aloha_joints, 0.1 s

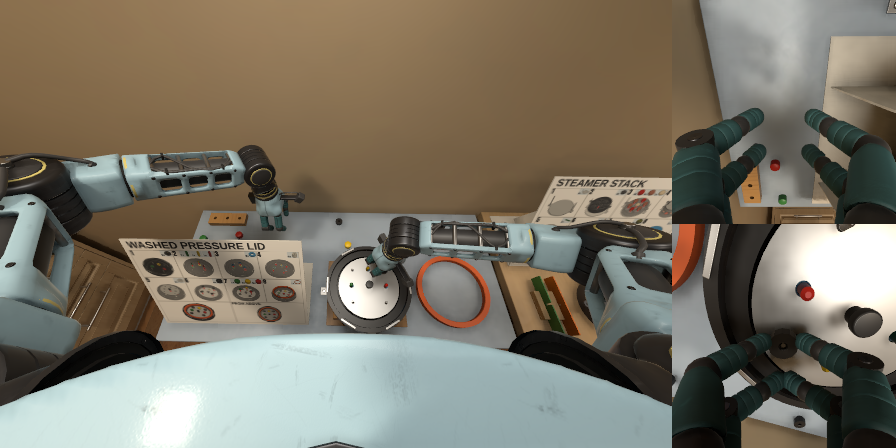R joints 55 47 -98 117 49 -70 -36, 344 -136 89, 8 4 -100, -42 91 0, 18, tips 19 -17 130, 19 17 130, -19 5 126, -19 -5 126. L joints 81 42 -107 98 79 -69 58, 459 170 157, 0 0 -100, -100 3 0, 34, tips 18 25 131, 19 -25 131, -19 -25 131, -19 25 131. Torso joints 906. Base. Head 0 60. Camera 120 -1 729, 49 0 -87, 0 -100 0
[1.415, 0.726, -1.860, 1.711, 1.385, -1.203, 1.008, 0.31, 0.018, 0.025, 0.131, 0.019, -0.025, 0.131, -0.019, -0.025, 0.131, -0.019, 0.025, 0.131, 0.968, 0.820, -1.703, 2.036, 0.849, -1.223, -0.636, 0.16, 0.019, -0.017, 0.130, 0.019, 0.017, 0.130, -0.019, 0.005, 0.126, -0.019, -0.005, 0.126, 0.906, 0.000, 0.000, 0.000, -0.001, 1.052]

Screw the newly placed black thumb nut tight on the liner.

[1.415, 0.726, -1.860, 1.710, 1.385, -1.203, 1.007, 0.30, 0.018, 0.026, 0.131, 0.019, -0.025, 0.131, -0.019, -0.024, 0.131, -0.019, 0.025, 0.131, 0.925, 0.820, -1.654, 2.034, 0.823, -1.271, -0.295, 0.03, 0.019, 0.005, 0.120, 0.019, -0.017, 0.111, -0.019, -0.015, 0.113, -0.019, 0.016, 0.113, 0.907, 0.000, 0.000, 0.000, 0.000, 1.052]
